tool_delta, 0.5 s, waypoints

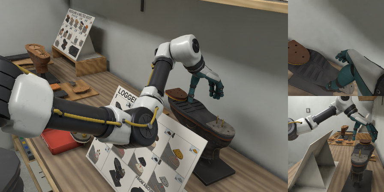R 224 406 840, 2 100 1, 88 -2 47, 86, tips 15 -3 125, 21 97 125, 3 98 125, -12 98 122, -28 99 105. Base. Camera 658, 2 44 90, 100 -4 0

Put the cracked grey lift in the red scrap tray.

R395500510501501497501t500500500i500500500m500500500r500500500l500501500 B500500500
